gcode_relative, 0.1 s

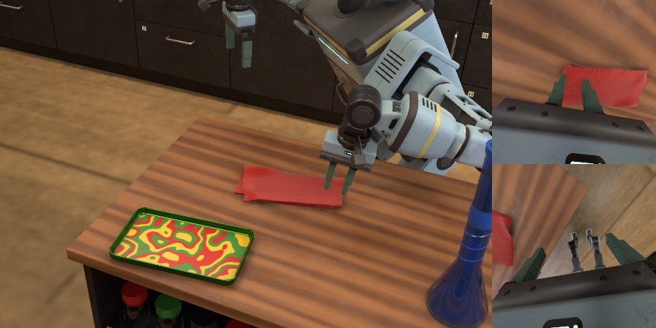R 459 20 206, 0 0 -100, 0 -100 0, 110. L 378 438 57, 15 -9 -99, 81 -55 17, 29. Camera 964 1404 891, -29 -76 -57, -94 35 1

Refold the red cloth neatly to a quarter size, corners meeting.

T1 G91 G1 X-0.1 Y0.2 Z0.0
T2 G91 G1 X17.0 Y-12.2 Z2.5 A0.6 B0.9 C-0.3 S34.9
